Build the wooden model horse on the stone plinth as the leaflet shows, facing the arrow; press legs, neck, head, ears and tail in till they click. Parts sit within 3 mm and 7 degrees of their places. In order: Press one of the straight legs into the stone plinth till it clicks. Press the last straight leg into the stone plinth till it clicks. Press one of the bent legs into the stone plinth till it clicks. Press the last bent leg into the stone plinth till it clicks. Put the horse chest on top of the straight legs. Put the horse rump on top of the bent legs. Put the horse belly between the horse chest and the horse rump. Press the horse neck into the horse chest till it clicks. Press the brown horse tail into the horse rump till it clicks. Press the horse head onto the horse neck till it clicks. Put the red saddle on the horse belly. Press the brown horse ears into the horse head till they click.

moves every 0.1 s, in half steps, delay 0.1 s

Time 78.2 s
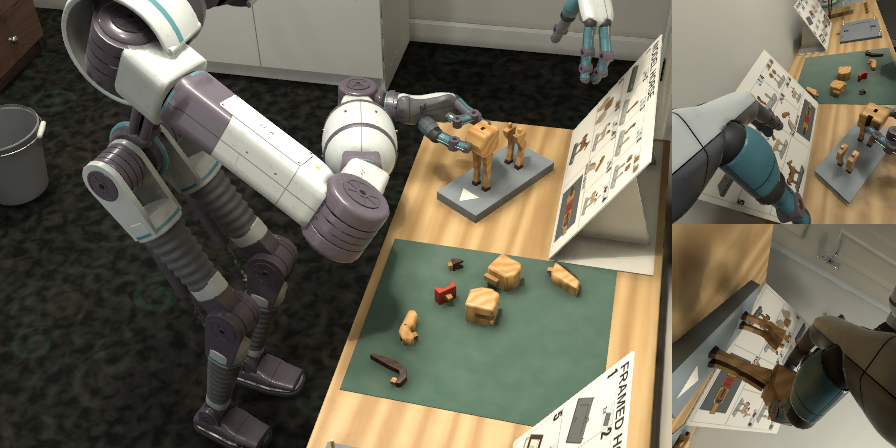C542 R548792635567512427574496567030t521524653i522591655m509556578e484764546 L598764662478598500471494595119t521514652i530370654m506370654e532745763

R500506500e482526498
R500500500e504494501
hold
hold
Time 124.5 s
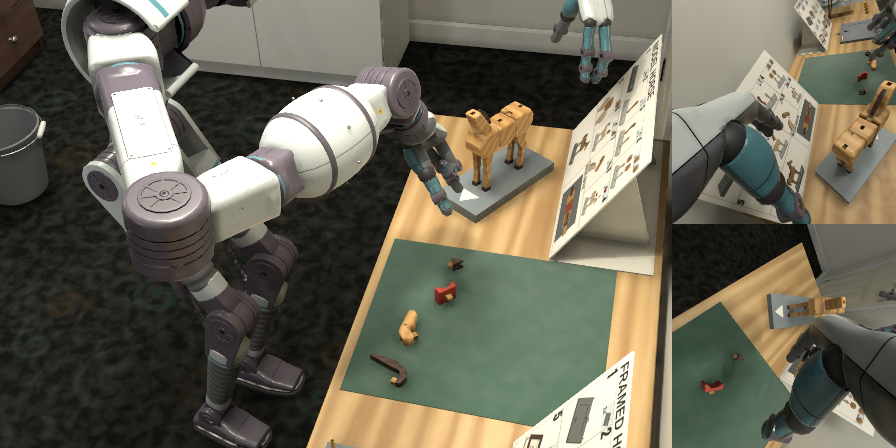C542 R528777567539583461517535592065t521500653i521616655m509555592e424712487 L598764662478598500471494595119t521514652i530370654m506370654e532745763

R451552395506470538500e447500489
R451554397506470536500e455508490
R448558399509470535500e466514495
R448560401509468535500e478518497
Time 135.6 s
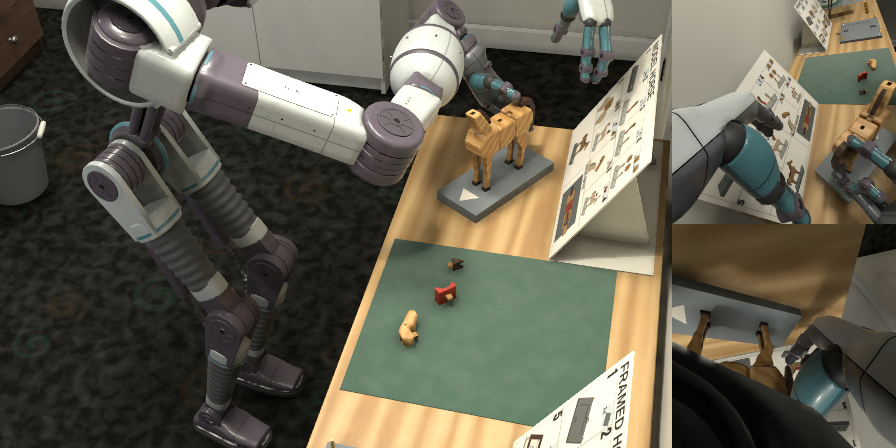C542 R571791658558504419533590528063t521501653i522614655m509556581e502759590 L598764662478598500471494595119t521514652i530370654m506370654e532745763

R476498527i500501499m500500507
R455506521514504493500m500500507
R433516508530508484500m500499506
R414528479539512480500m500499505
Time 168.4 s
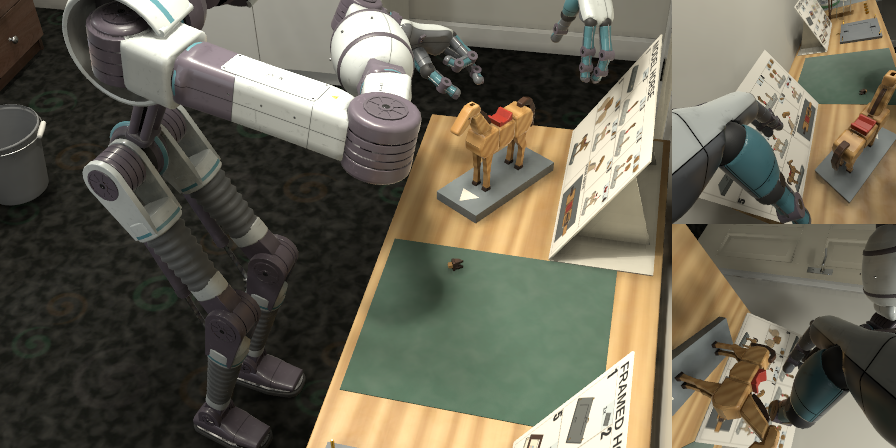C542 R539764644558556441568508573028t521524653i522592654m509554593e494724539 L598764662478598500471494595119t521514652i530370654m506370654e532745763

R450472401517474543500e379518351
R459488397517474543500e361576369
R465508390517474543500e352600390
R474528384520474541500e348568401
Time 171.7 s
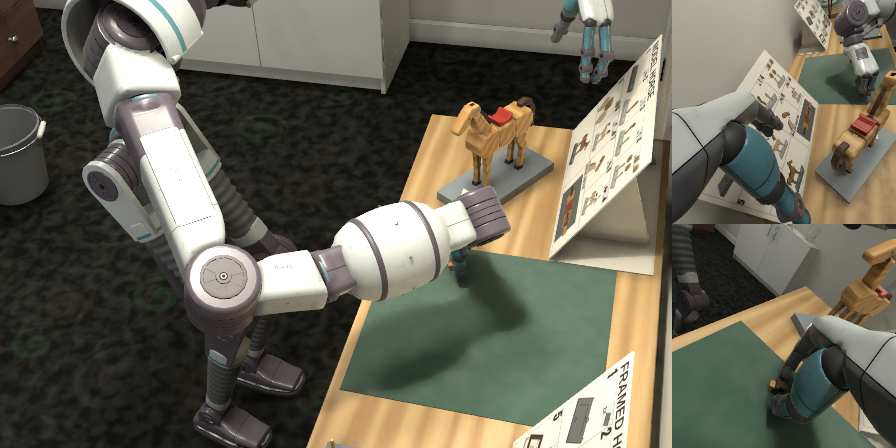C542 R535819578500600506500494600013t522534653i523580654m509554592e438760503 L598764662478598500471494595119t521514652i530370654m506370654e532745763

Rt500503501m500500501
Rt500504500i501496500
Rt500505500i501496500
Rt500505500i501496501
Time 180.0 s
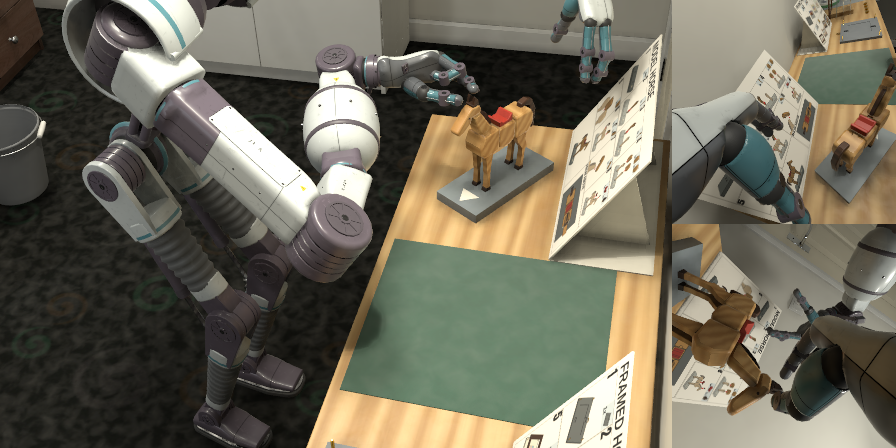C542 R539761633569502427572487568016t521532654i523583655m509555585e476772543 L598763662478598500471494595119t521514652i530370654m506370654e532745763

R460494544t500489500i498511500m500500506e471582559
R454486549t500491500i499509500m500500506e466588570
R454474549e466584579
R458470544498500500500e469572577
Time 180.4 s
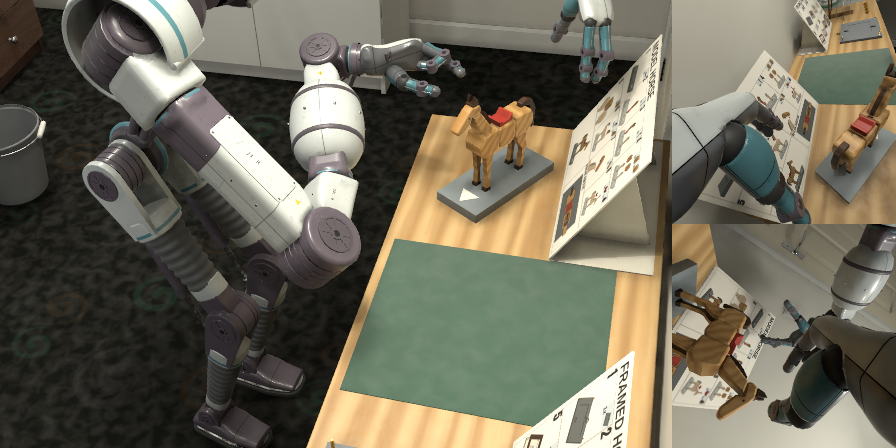C542 R530758642569502427572487568033t521521653i521595655m509554592e470790557 L598763662478598500471494595119t521514652i530370654m506370654e532745763

R465470537m500500501e470558571
R476478525e479538551
R489490512e491518525
hold
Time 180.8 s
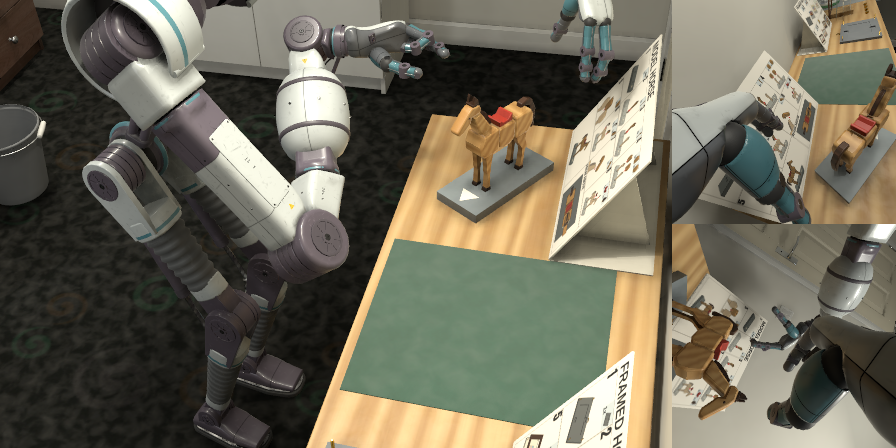C542 R525753648569502427572487568035t521520653i522596655m509554593e465799568 L598763662478598500471494595119t521514652i530370654m506370654e532745763

hold
hold
hold
hold
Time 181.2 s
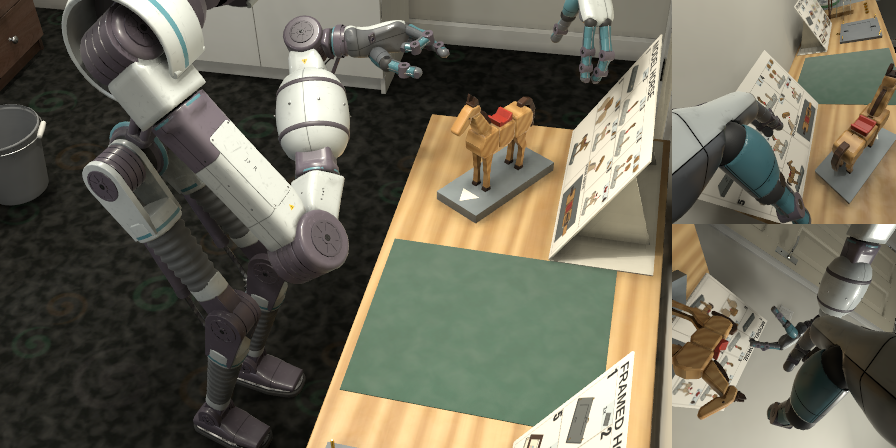C542 R525753648569501427572487568035t521520653i522596655m509554593e465799568 L598763662478598500471494595119t521514652i530370654m506370654e532745763

hold
hold
hold
hold
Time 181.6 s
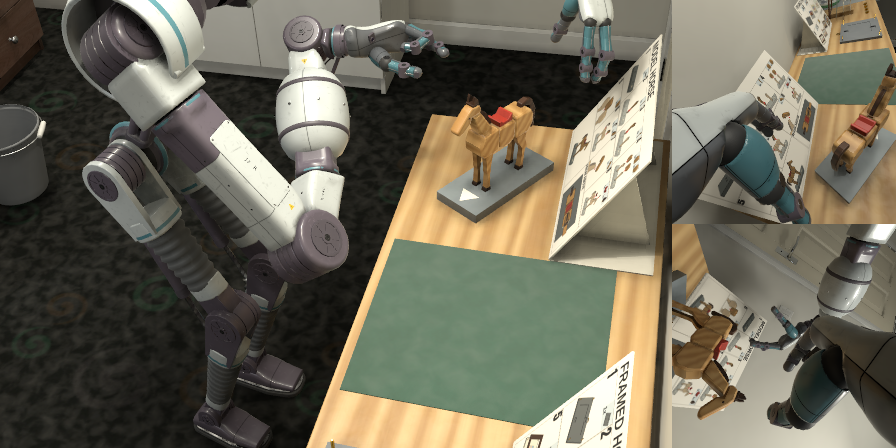C542 R525753648569501427572487568035t521520653i522596655m509554593e465799568 L598763662478598500471494595119t521514652i530370654m506370654e532745763

hold
hold
hold
hold
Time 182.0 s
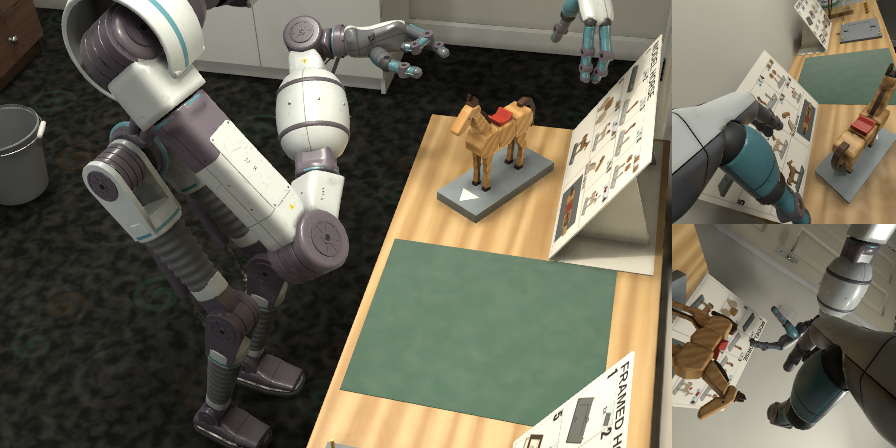C542 R525753648569501427572487568035t521520653i522596655m509554593e465799568 L598763662478598500471494595119t521514652i530370654m506370654e532745763

done
